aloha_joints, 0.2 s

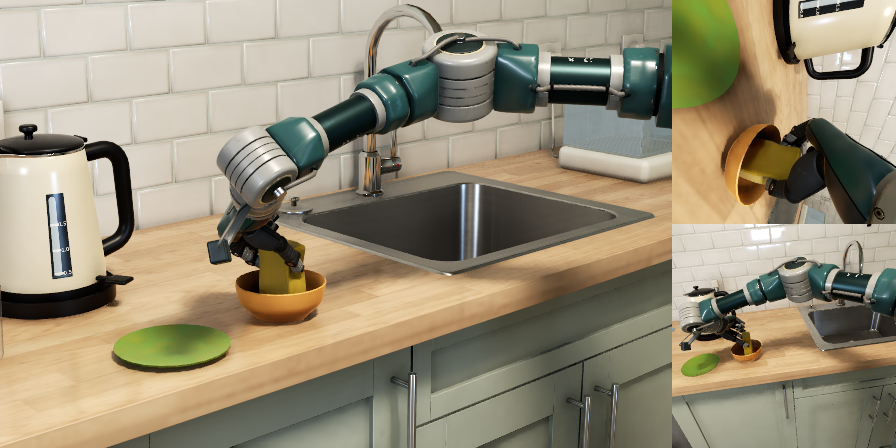R joints 93 9 -111 57 -117 108 -117, 633 -154 982, -47 -54 -70, 80 -59 -8, 46, tips 18 15 125, 21 76 126, 2 76 124, -10 41 66, -22 39 60. Torso joints 705. Camera 459 1236 1397, 7 -97 -25, -100 -7 0
[1.632, 0.163, -1.936, 0.996, -2.046, 1.878, -2.043, 0.48, 0.018, 0.015, 0.125, 0.021, 0.076, 0.126, 0.002, 0.076, 0.124, -0.010, 0.041, 0.066, -0.022, 0.039, 0.060, 0.705]

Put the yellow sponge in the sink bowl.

[1.660, 0.220, -1.952, 1.145, -2.083, 1.818, -2.071, 0.33, 0.018, 0.020, 0.124, 0.021, 0.072, 0.126, 0.002, 0.075, 0.124, -0.010, 0.041, 0.066, -0.021, 0.039, 0.060, 0.705]
